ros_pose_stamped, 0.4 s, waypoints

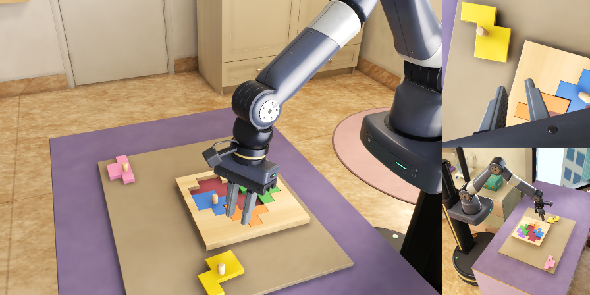R 622 142 79, 17 10 -98, 53 -85 1, 26. Base. Camera 868 702 621, -30 -79 -54, -94 35 0
pose: {position: {x: 0.6218, y: 0.1421, z: 0.0793}, orientation: {x: -0.956, y: -0.275, z: -0.098, w: 0.025}}
gripper: {position: 0.0255}
base: {forward: 0.0000, left: 0.0000, turn_left: 0.000}

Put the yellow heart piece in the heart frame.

pose: {position: {x: 0.6744, y: 0.2046, z: 0.0641}, orientation: {x: -0.888, y: -0.460, z: -0.016, w: 0.005}}
